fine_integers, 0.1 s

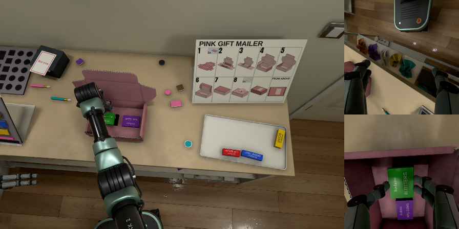R 636 -83 45, -1 0 -100, 96 -27 -1, 47, tips 0 -33 145, 12 31 146, -12 31 146. L 419 242 88, -1 -46 -89, 1 89 -46, 126, tips 0 75 145, 12 -74 147, -12 -74 147. Base. Camera 252 -298 1004, 34 -6 -94, -19 -98 0
63561,-8289,4478,-25042,-18912,62,4687,0,-3295,14532,1151,3090,14642,-1152,3115,14622,41877,24226,8786,-257,-30444,7508,12610,0,7484,14543,1152,-7367,14663,-1151,-7427,14684,0,0,0

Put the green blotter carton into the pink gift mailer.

63589,-8377,3434,-25061,-18927,-6,3224,0,-2217,14325,1152,2189,14449,-1151,2311,14446,41852,24226,8789,-260,-30454,7485,12610,0,7475,14548,1151,-7358,14670,-1151,-7418,14691,8,-2,0
